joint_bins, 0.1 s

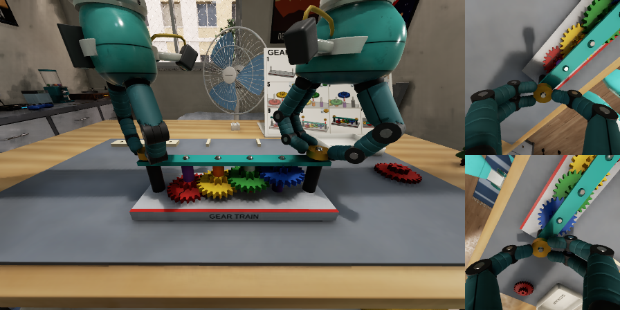R joints 119 63 -91 128 96 -74 52, 381 -112 80, 0 0 -100, 80 61 0, 20, tips 0 -22 129, 12 15 131, -12 14 131. L joints 90 56 -57 128 -93 99 -51, 380 111 78, 0 0 -100, -77 -63 0, 20, tips 0 21 129, 12 -16 131, -12 -17 131. Torso joints 410. Base. Head 0 26. Camera 192 0 170, 90 0 -44, 0 -100 0

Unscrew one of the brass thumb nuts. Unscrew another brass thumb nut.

125 128 131 128 127 126 84 10 128 128 128 128 128 128 128 128 128 127 128 129 128 128 129 173 11 128 128 128 128 128 128 128 128 128 128 128 128 128 128 128
